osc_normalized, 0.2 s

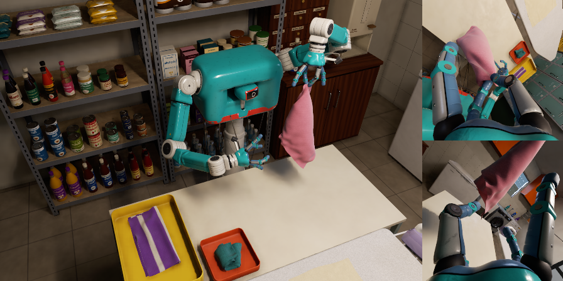R 462 -75 282, 8 99 10, 100 -9 3, 60, tips 0 -36 123, 92 0 112, 0 37 123, -96 0 109. L 455 106 575, 22 -22 -95, 98 10 20, 0, tips 0 4 123, 76 0 122, 0 -9 122, -75 0 122. Base. Camera 1444 -677 1307, -72 26 -64, 36 93 -2

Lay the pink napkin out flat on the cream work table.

[-0.008, 0.022, -0.142, 0.214, -0.012, -0.035, 0.06, 0.000, 0.000, 0.000, 0.000, 0.000, 0.000, 0.000, 0.000, 0.000, 0.000, 0.000, 0.000, -0.061, -0.051, 0.055, -0.023, -0.018, -0.001, 1.00, 0.000, 0.000, 0.000, 0.000, 0.000, 0.000, 0.000, 0.000, 0.000, 0.000, 0.000, 0.000, 0.000, 0.000, 0.000]
